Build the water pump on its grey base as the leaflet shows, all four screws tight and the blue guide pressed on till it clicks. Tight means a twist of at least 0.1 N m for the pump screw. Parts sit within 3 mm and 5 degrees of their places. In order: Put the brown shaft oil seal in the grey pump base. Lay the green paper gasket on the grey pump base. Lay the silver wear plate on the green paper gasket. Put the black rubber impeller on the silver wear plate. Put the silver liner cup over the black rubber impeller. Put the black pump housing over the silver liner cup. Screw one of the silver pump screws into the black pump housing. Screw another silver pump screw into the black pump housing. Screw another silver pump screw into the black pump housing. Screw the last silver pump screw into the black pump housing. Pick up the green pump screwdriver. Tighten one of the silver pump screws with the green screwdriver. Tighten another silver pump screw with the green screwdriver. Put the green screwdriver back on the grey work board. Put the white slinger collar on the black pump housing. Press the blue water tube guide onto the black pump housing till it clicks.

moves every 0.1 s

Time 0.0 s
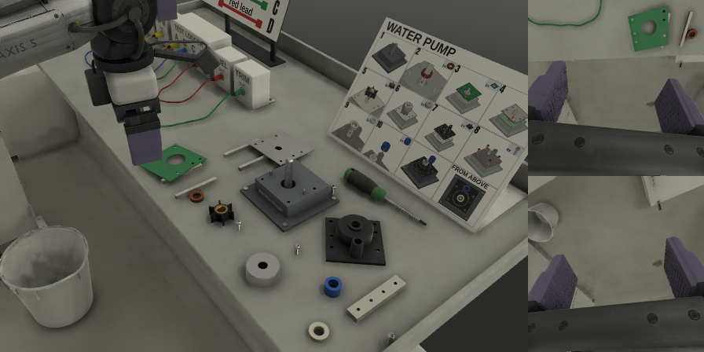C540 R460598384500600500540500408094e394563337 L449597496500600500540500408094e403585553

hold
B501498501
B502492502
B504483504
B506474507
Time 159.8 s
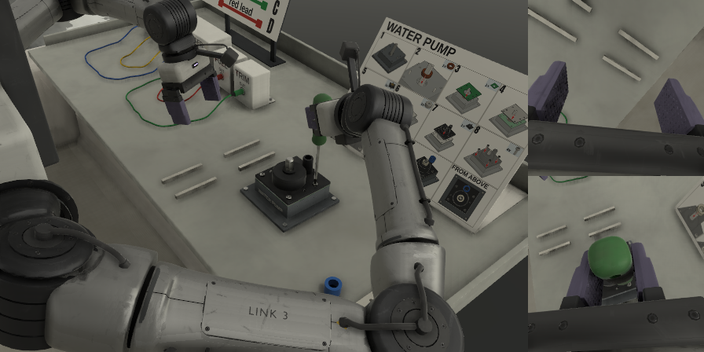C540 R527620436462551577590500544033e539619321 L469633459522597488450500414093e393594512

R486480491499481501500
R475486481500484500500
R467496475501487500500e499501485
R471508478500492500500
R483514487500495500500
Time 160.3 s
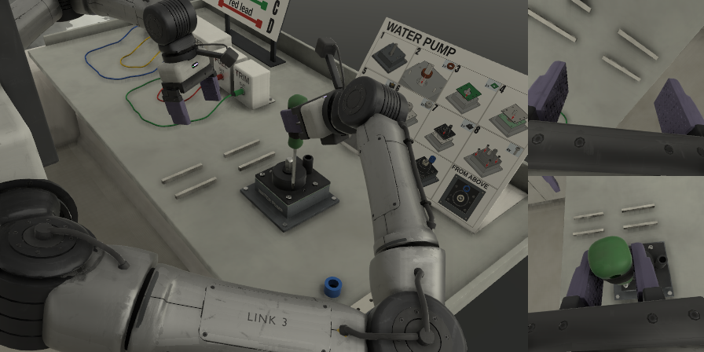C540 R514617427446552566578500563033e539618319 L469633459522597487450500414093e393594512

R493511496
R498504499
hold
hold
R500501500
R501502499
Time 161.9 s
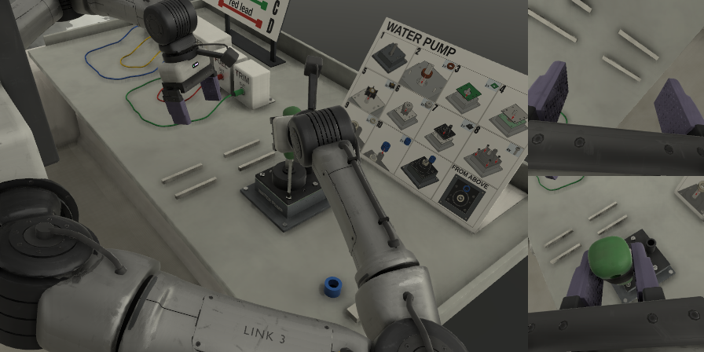C540 R514621426488550586599499514033e538617309 L469633459522597488450500414093e393594512

R501506500497535501500
R501505500498535502500
R501505499498526502500
R501505499499514502500
hold
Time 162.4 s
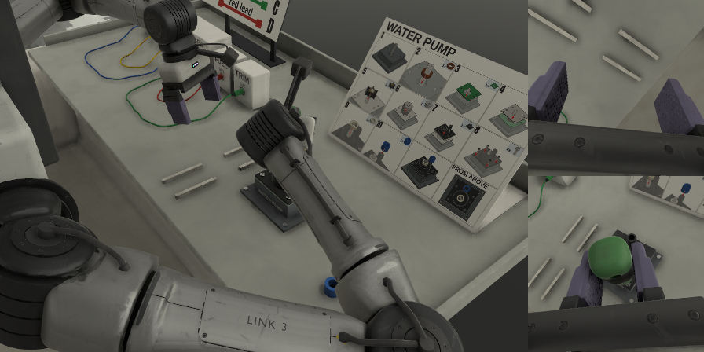C540 R514621426521550584597499476033e538620316 L469633459522597488450500414093e393594512

hold
R501500502498494502500
R500495504498486502500
R496487508498476501500
R489480513500470500500
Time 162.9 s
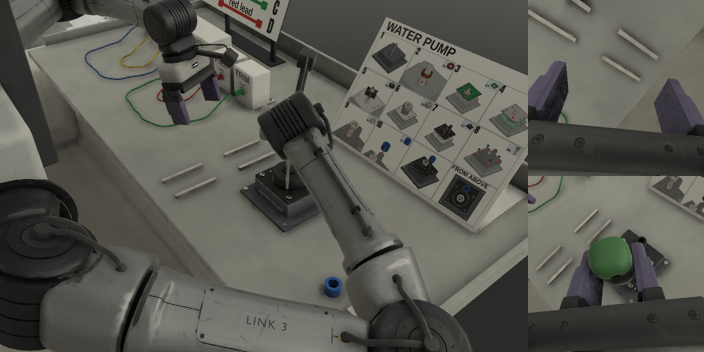C540 R513618429500552585600500500033e538617315 L469633459522597488450500414093e393594512

R484480521500465500500
R478486527500462500500
R476497530501461500500
R477507527501463500500
R482514519501472500500
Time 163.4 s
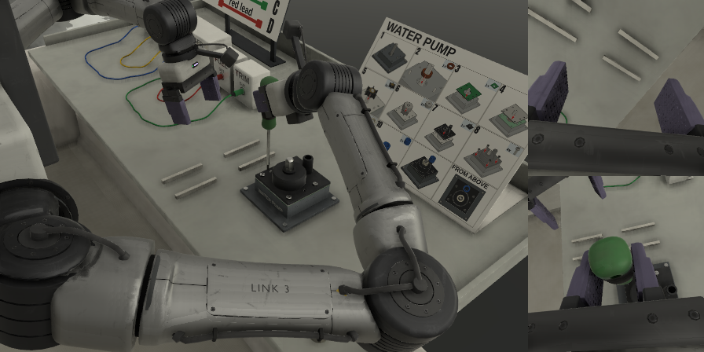C540 R502615442448552568580500560033e539615331 L469633459522597488450500414093e393594512

R489515511501483500500
R496511504
R499505502500498500500
R500501500
hold
hold
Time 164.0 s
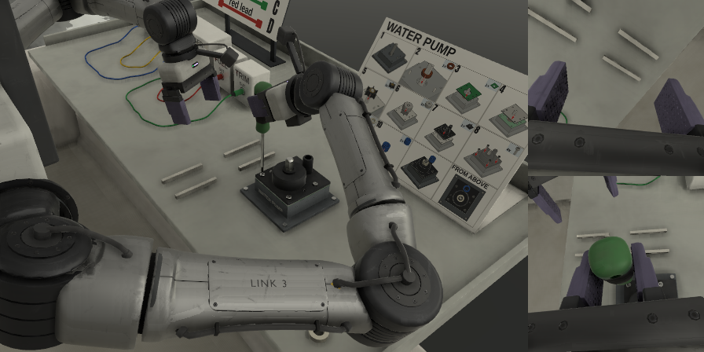C540 R501619444442552563573500568033e538620337 L469633459522597488450500414093e393594512

hold
R501501500
R501504500500501500500
R501506499500503500500
R500506498500506500500
R501505497500508500500
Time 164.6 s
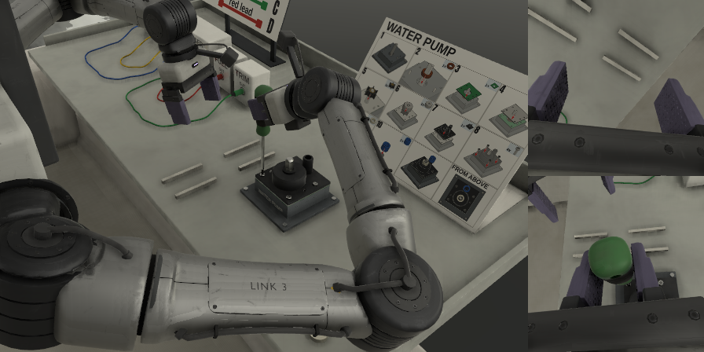C540 R501621443445551566576500565033e538620335 L469633459522597488450500414093e393594512

R501506498499512500500
R501506499498516499500
R500506500497523499500
R501506500497529499500
R501506500497533499500
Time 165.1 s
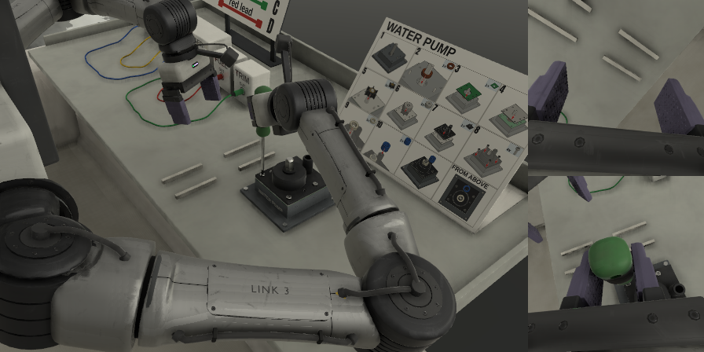C540 R501621443469550581593500536033e539617330 L469633459522597488450500414093e393594512

R501506500498535500500
R501506500498536500500
R502505500498535501500
R502505500498525502500
R501505499499512502500
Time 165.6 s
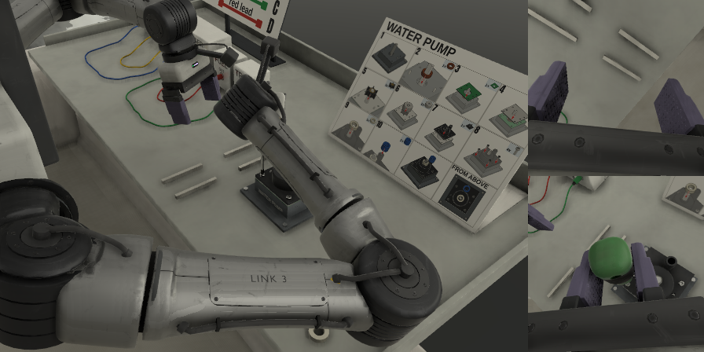C540 R502621444515551585599499483033e538620338 L469633459522597488450500414093e393594512

hold
hold
R500499502497493501500
R501494504497483501500
R504488506498474500500
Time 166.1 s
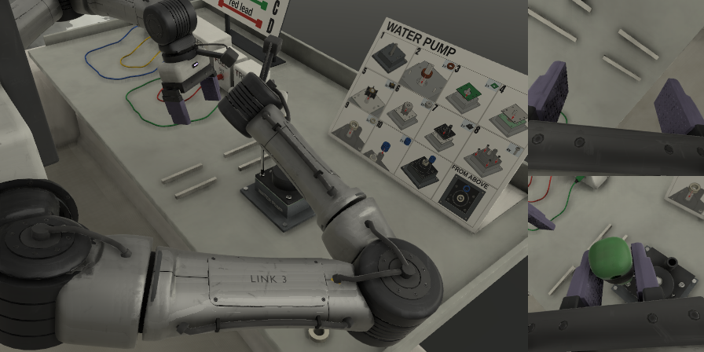C540 R502621444511552585599500488033e538618337 L469633459522597488450500414093e393594512

R508484508499469500500
R511486509500468500500
R513489510501469500500
R513493511501469500500e496514517
R515497513501465500500e489534536
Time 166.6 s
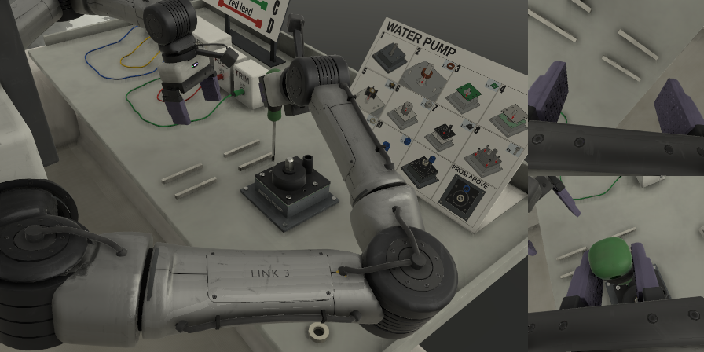C540 R507614449462553576589500545033e539613337 L469633459522597488450500414093e393594512

R517504513500460500500e485531549
R515509511501462501500e485515548
R512512507501470501500
R507512504501482500500
R503507502500492499500
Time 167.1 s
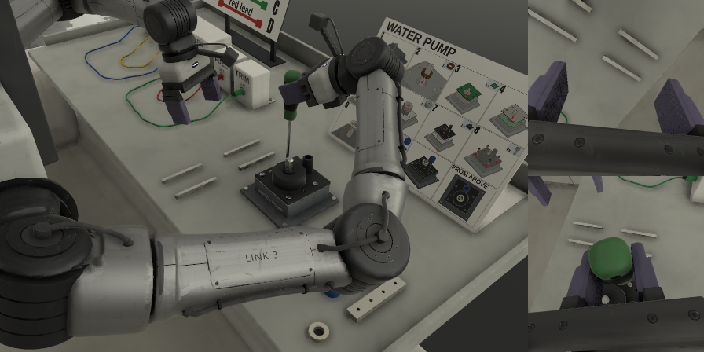C540 R514618453427551545552500585033e533621357 L469633459522597488450500414093e393593512

hold
hold
R500501500
R500502500
R501503499
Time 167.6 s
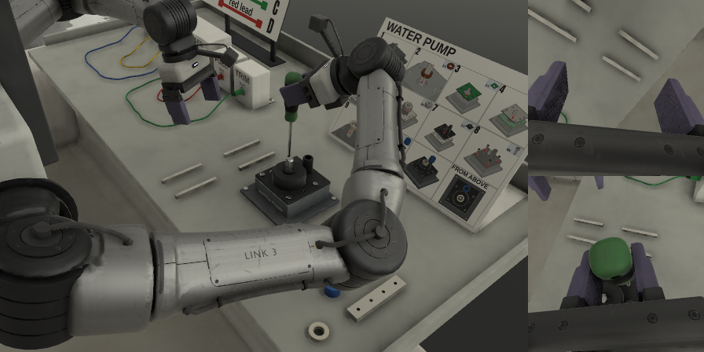C540 R514619453426552543551500586032e532621358 L469633459522597488450500414093e393594512

R501504499500502500500
R501505500500503500500
R501506499500505500500
R501508498500508500500
R502507498499512500500
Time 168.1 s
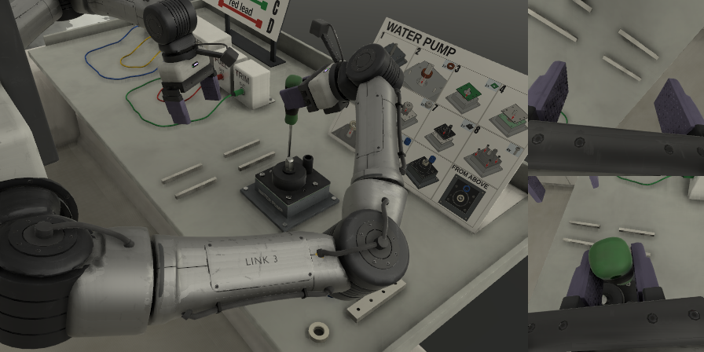C540 R515621453429551549557499582032e533623354 L469633459522597488450500414093e393593512

R501507499499517499500
R500507500498524499500e507502473
R500508500497531499500e509496469
R501507500497534499500
R501507499497535499500
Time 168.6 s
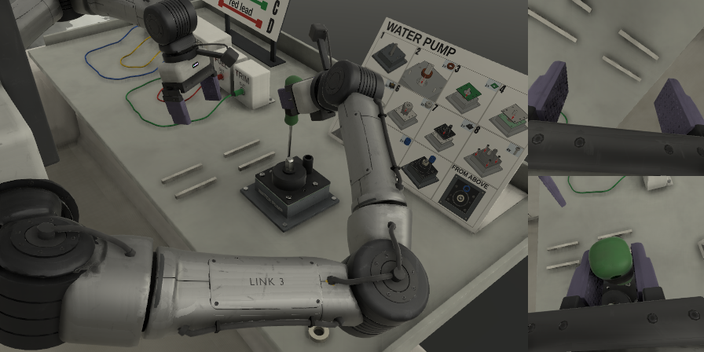C540 R515621453457550575587500550032e536623341 L469633459522597488450500414093e393594512

R501508499497536499500
R501507499497534500500
R501507499497523500500
hold
hold
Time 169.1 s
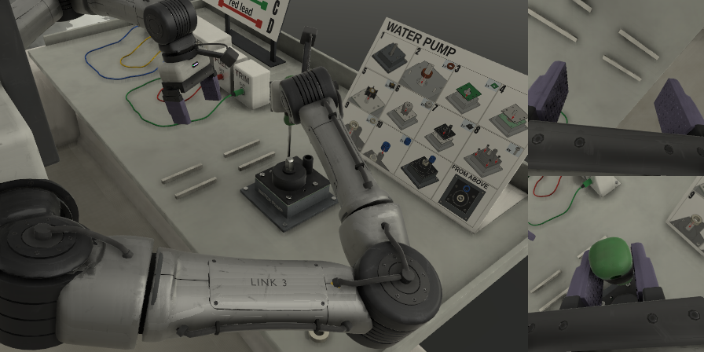C540 R515621454492550586599499510032e538620337 L469633459522597488450500414093e393594512

hold
R500502501497495501500
R500495502497488500500
R499481502498484500500
R501468501498484499500
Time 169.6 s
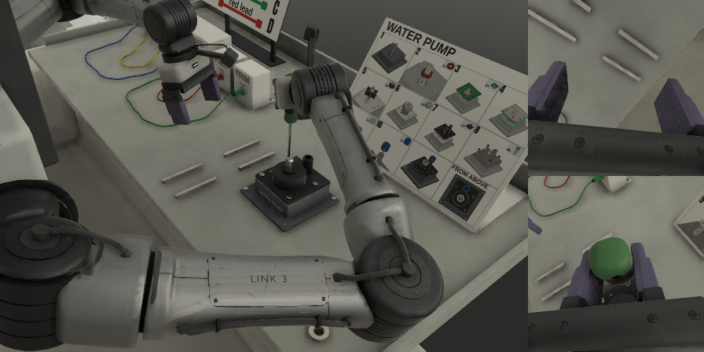C540 R515618454480552583597500523032e538617339 L469634459522597488450500414093e393594512

R510465500489487497500
R520471498478490492500
R529485496469491487500
R535502495464490484500
R537515494462490482500
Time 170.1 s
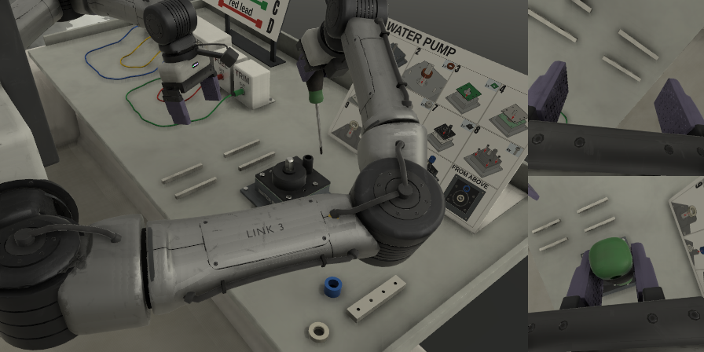C540 R526608453476583551590500543032e537597352 L469633459522597488450500414093e393594512

R538521494462490480500
R538532494464490478500
R538542494466491478500e477488543
R535550494469492478500
R533552495472492478500
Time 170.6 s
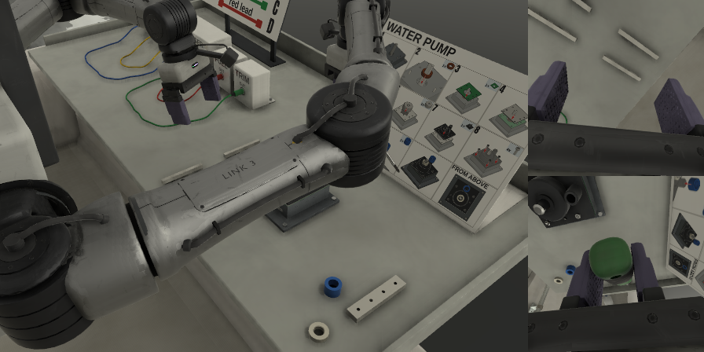C540 R544624450506599491581501558032e526588374 L469633459522597488450500414093e393594512

R529553496476492480500
R524552497480494483500
R516549498488496489500
R508548500494498494500
R504548500498499497500
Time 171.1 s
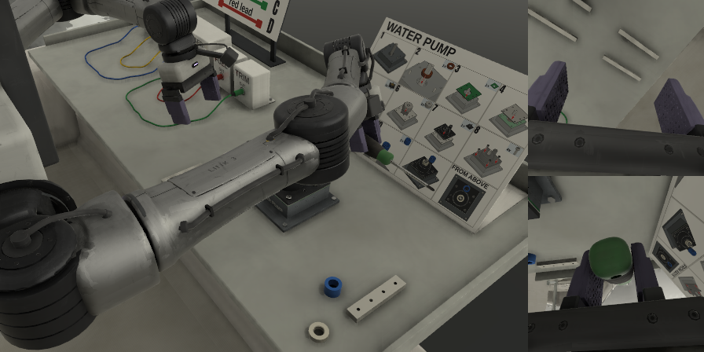C540 R555650449530589465576501565032e518600387 L469633459522597488450500414093e393594512

R501547500e494523506
R500543500
R500536500
R500527500
R500517500
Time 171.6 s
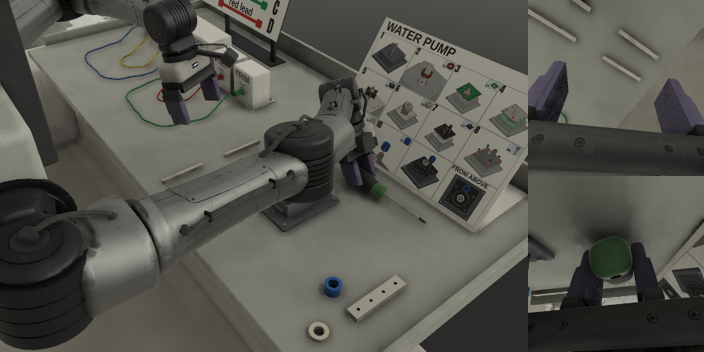C540 R555670448531588465576500566032e515611389 L469633459522597488450500414093e393594512

hold
R500502500
hold
hold
R500500500500500500521
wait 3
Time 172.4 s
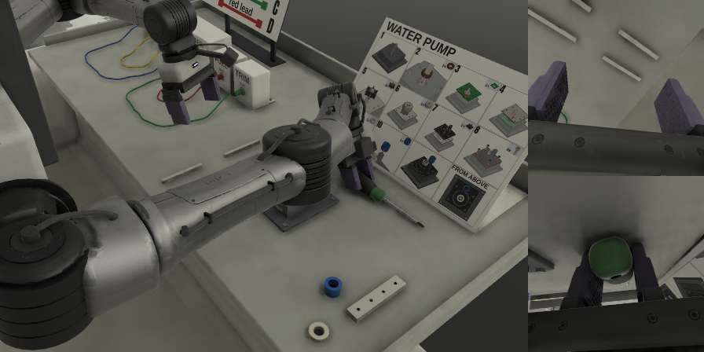C540 R555672449531588465575500566034e514612390 L469633459522597488450500414093e393594512

hold
hold
hold
hold
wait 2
R500492500
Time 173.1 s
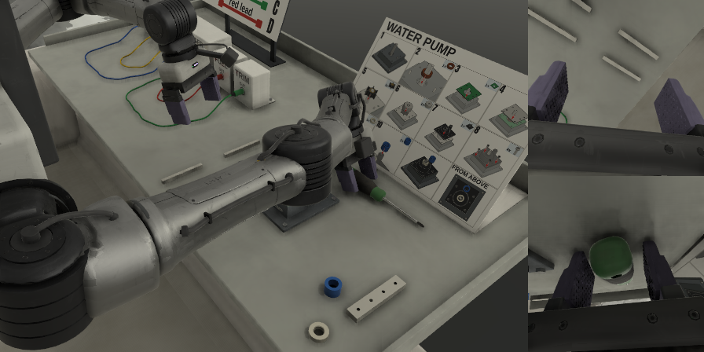C540 R555672449531588465575500566053e514612390 L469633459522597488450500414093e393594512

R500478499
R498471492501500501494
R494477478502500502500
R489486463504500504500
R484493452505500505500e539487437
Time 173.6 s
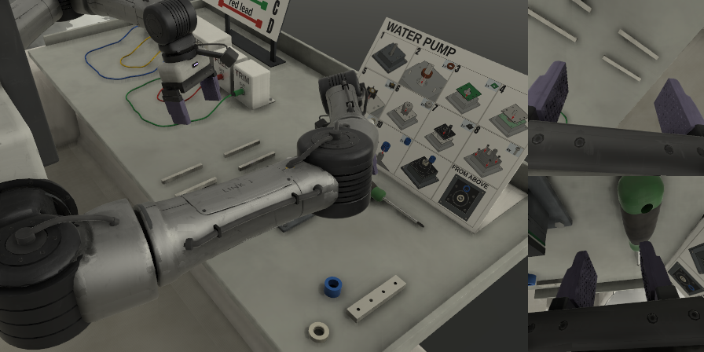C540 R551661438528591469575499566047e526605376 L469633459522597487450500414093e393594512

R482498445506500506500e535491432
R480502441507500507500e529496430
R479504438507501507500
R479504438507501507500
R479505438507500508500
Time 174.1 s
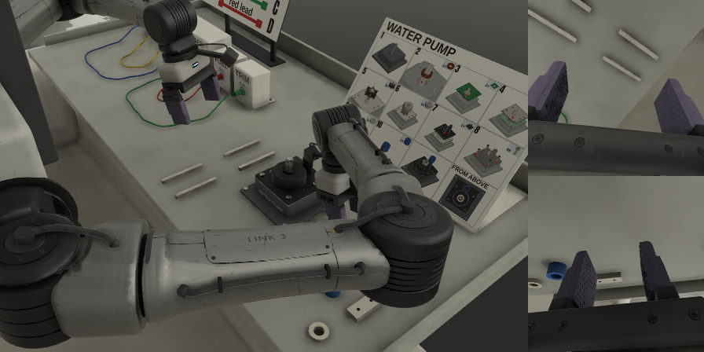C540 R541662408519596480575499566047e539603341 L469633459522597487450500414093e393593512

R479505438507500508500
R479505439507500507500
R479505439507500507500e493502430
R479505439507500507500e487501428
R480505439506501507500e482499428
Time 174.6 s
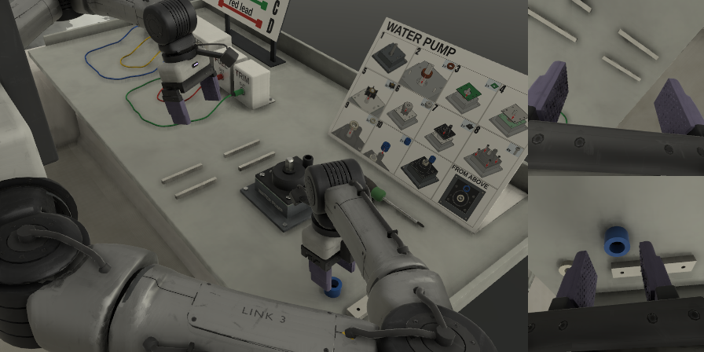C540 R531664377507600493575499566047e538605304 L469633459522597487450500414093e393593512

R481504442506501507500
R483504452505500506500
R487502465504500504500
R494502482
hold
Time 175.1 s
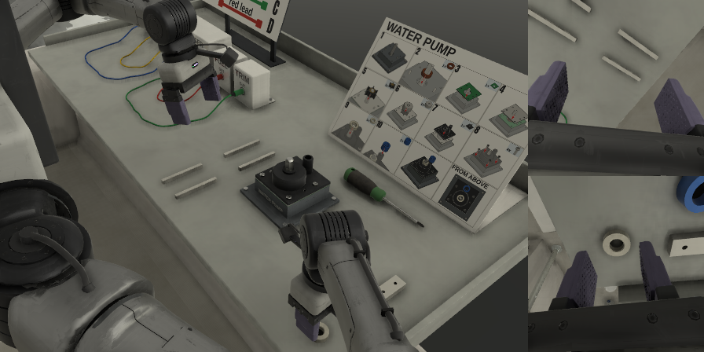C540 R524665359501600500576499566047e528605278 L469633459522597487450500414093e393594512

R500500500
hold
R500502500
R500510500500500501500
R500519500
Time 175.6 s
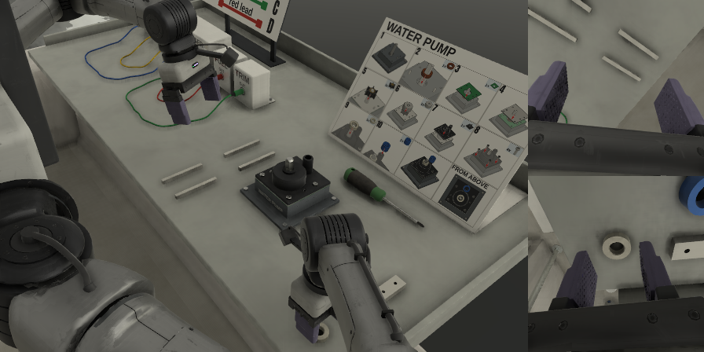C540 R524668359500600500576500566047e528605279 L469633459522597488450500414093e393594512

R500521500
R500517500
R500509500
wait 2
R500499500500500500460
R500500500500500500460
